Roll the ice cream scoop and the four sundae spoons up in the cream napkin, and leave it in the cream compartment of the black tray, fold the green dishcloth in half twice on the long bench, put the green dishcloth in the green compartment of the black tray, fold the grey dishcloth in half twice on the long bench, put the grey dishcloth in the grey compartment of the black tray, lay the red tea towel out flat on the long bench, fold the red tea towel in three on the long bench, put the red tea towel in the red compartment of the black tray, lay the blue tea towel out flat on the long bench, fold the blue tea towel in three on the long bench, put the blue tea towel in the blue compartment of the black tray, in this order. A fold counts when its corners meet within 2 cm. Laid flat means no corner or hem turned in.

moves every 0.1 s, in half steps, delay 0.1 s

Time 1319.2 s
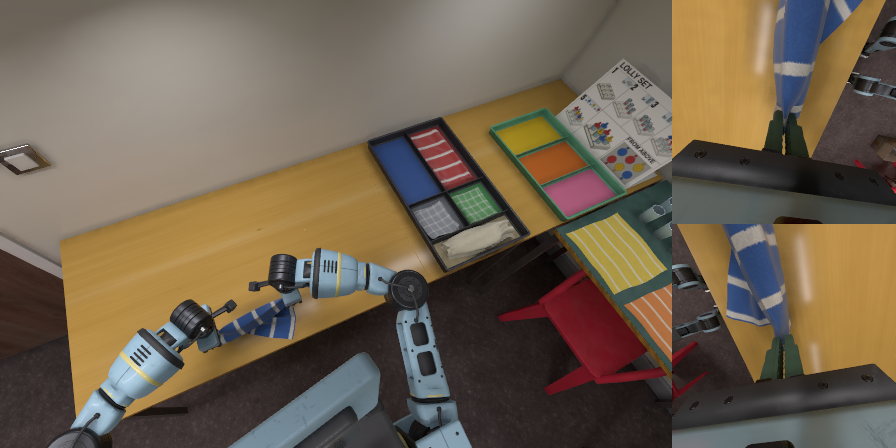C562 R475760324500600500459500591005e551708314 L423765295500600500541500409005e384704229

R474506505 L481512493
R473504504 L479512492
R473502504 L479512492
R477502504 L483510493
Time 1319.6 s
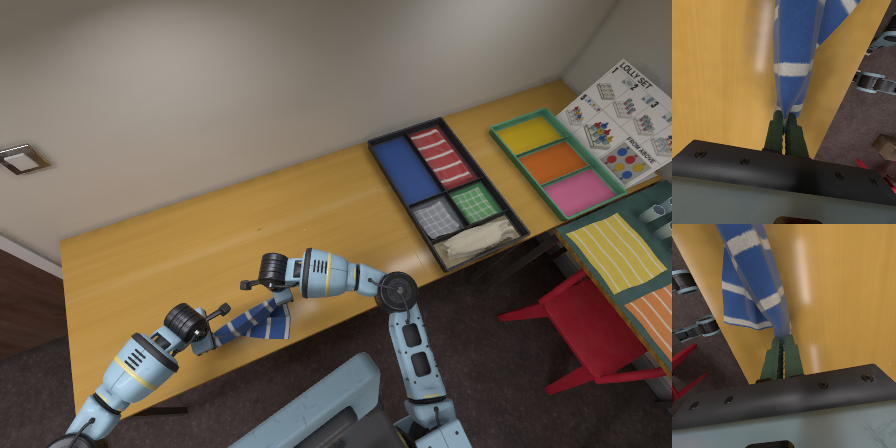C562 R469761325500600500459500591005e545709313 L419768294500600500541500409005e381706226

R483504504 L489510496
R492502503
hold
hold
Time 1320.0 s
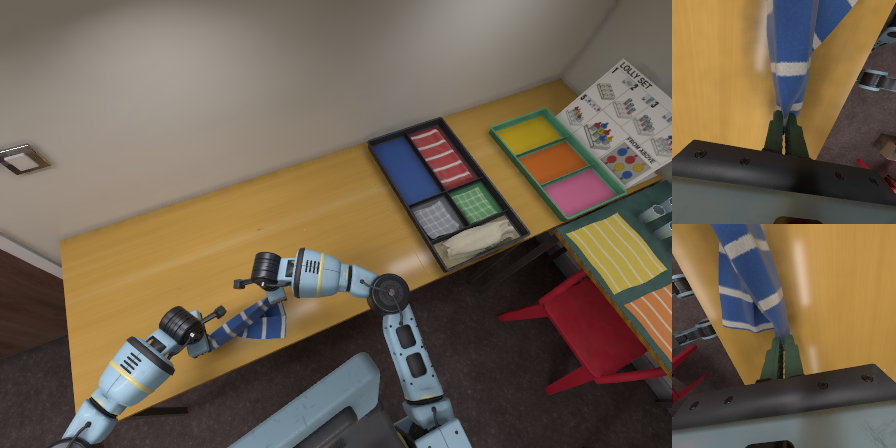C562 R465762326500600500459500591005e541709312 L416770293500600500541500409005e380707225

hold
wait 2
R501502498 L501504498
R500502496 L502508494
R498504495499500502500 L503514493
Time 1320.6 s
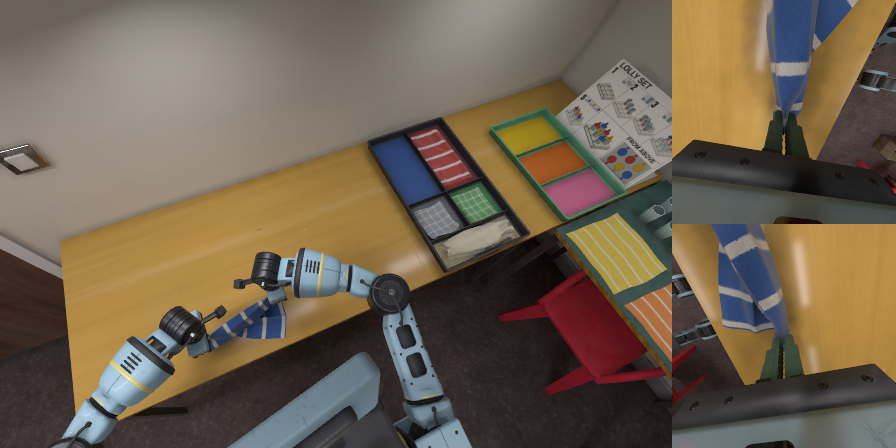C562 R465761326500600500459500591005e541709312 L416770293500600500541500409005e380707225

R498506493 L504516491
R499506491 L504518489
R499506491 L506516490
R498506493 L505518493
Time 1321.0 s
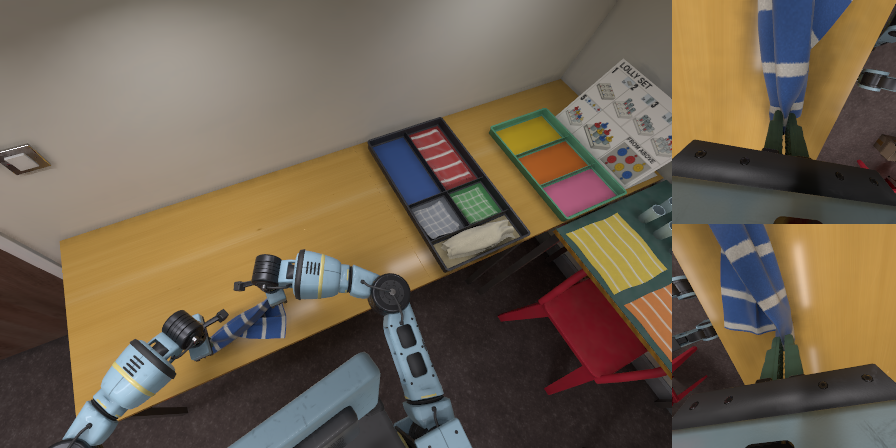C562 R465763325499600500459500591005e541710312 L417773291500600500541500409005e379709224

R498506495 L501520496
R497504497 L501520498
R498504495 L500518500
R499504497 L500514500
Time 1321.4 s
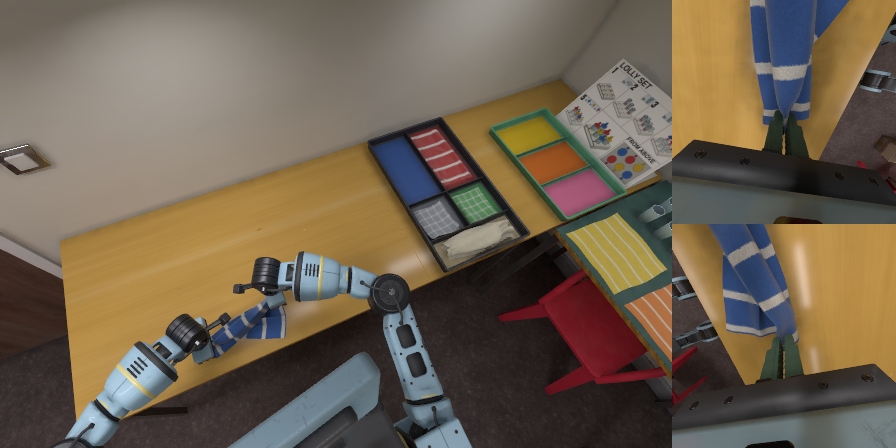C562 R465764323499600500459500591005e541710312 L418777290500600500541500409005e379710224

R500504500 L500512500
R500504500 L498512499
hold
L498502499499500502500
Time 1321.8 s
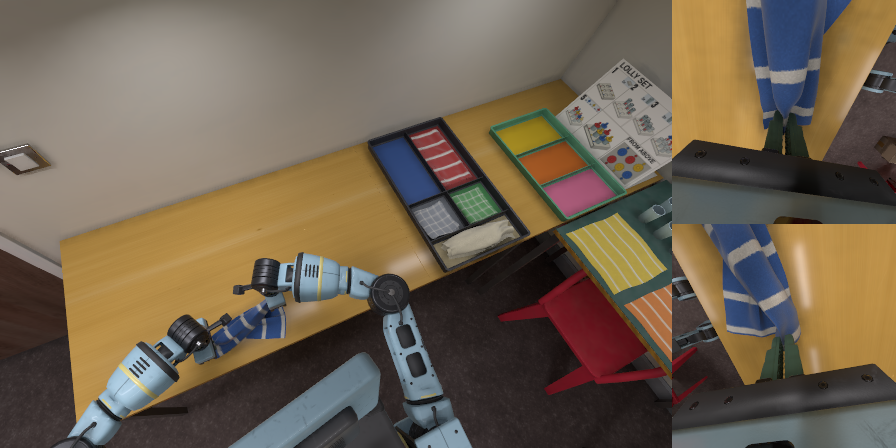C562 R464765323499600500459500591005e541711312 L418779290500600500541500409005e379711224

hold
hold
L500500500496500499500
R500498500 L501498498491500496500
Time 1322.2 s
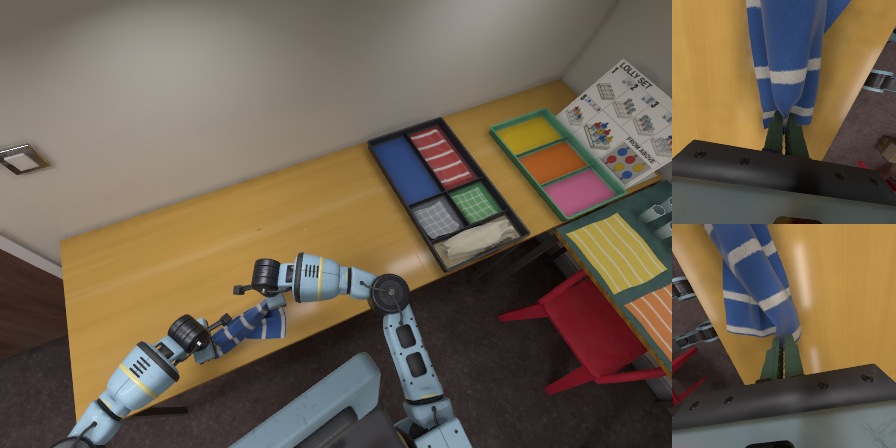C562 R464765323499600500459500591005e541711312 L418779290499600500541500409005e379711224

R502498501 L500496496483500493500
R503498499501500498500 L500494496479500492500
R503498499 L500492494479502492500e514496520
R503498497 L501492492479502492500
